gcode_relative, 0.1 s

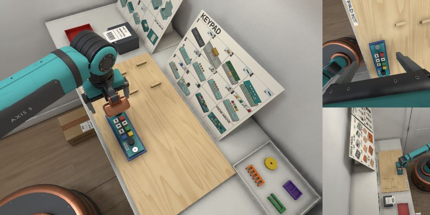R 616 182 151, 0 -1 -100, 100 -4 0, 110. Camera 549 -165 721, 31 37 -87, 84 -54 7

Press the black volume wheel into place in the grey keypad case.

G91 G1 X-0.4 Y0.4 Z0.2
